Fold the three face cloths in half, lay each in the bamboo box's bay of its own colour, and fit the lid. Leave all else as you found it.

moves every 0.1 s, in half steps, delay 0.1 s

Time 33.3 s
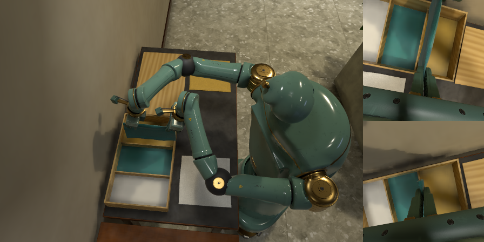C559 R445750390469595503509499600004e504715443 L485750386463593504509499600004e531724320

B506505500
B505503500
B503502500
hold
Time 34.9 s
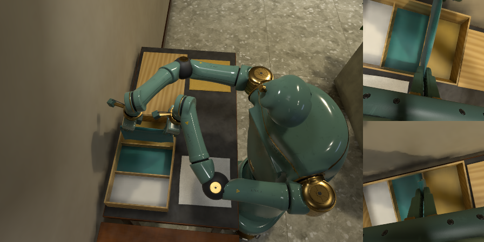C559 R443749387469595503509499600004e502715441 L483749383463593504509499600004e529724318

hold
hold
hold
hold
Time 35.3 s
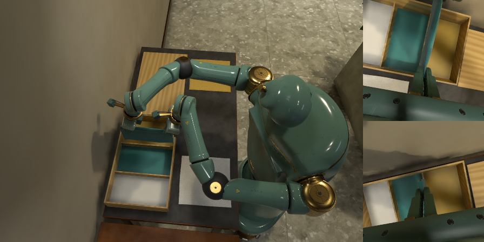C559 R443749387469595503509499600004e502715441 L483749383463593504509499600004e529724318

hold
hold
hold
hold
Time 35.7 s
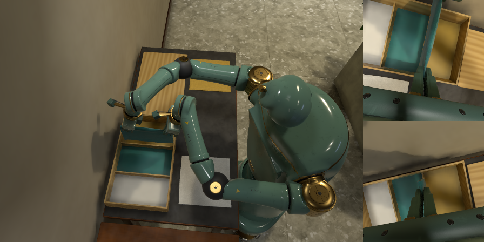C559 R443749387469595503509499600004e502715441 L483749383463593504509499600004e529724318

hold
R497506495 L497506495
R493516490 L491514491
R489520485 L489520485
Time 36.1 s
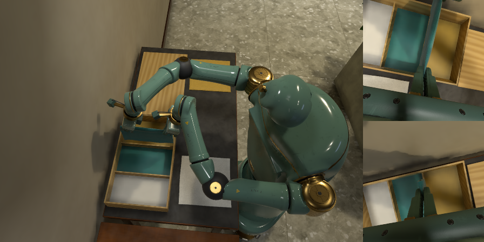C559 R442751386469595504509499600004e502716440 L482751382463593504509499600004e529725318

R489520485 L489520485
R490522489 L490522489
R492522488 L491522491
R495522489 L493524490
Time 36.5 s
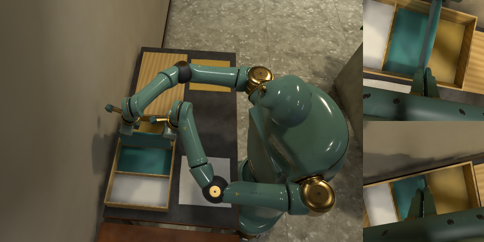C559 R440755384469595504509499600004e501719436 L480755380463593504509499600004e530728316

R498524492 L496524491
R502526495 L499526494500502500500
R500526496 L501526497
R500526496 L503526497
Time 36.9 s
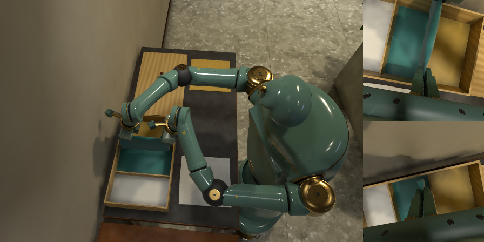C559 R439761382469595504509499600004e501722435 L479761378463593504510499600004e530732314

R502526495 L502526495
R502522495 L501522493
R502520490502500499500 L499518489503500501500
R501516482504500500500 L501516482504500500500
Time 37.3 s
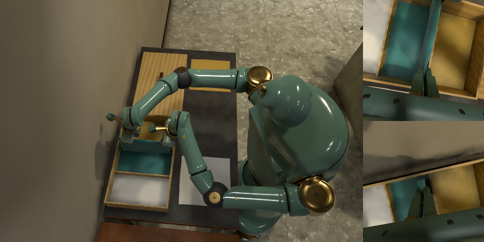C559 R439767381469595504509499600004e501725434 L479766377463593504510499600004e531736312

R500512476506500499500 L500514476506500499500
R499512474506500499500 L500514476506500499500
R500512476506500499500 L499514478506500499500
R500514480507500501500 L500514480506500499500
